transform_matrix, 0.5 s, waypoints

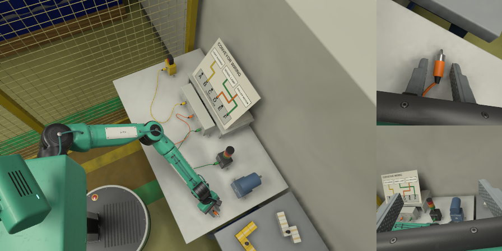R 465 -247 659, 81 57 -15, 56 -83 -11, 110. L 697 -62 19, 38 -52 -76, -80 -60 1, 32. Base. Camera 468 -140 1460, 10 38 -92, 99 -16 5
right matrix: 0.181 0.555 0.812 0.465 -0.004 -0.825 0.565 -0.247 0.983 -0.106 -0.147 0.659; gripper: 0.110
left matrix: 0.467 -0.797 0.383 0.697 -0.606 -0.604 -0.518 -0.062 0.644 0.010 -0.765 0.019; gripper: 0.032
base: 0.000 0.000 0.000

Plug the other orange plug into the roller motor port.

right matrix: 0.180 0.555 0.812 0.465 -0.003 -0.825 0.565 -0.246 0.984 -0.104 -0.146 0.659
left matrix: 0.466 -0.797 0.384 0.699 -0.606 -0.604 -0.517 -0.062 0.644 0.008 -0.765 0.017; gripper: 0.000
base: 0.000 0.000 -0.001
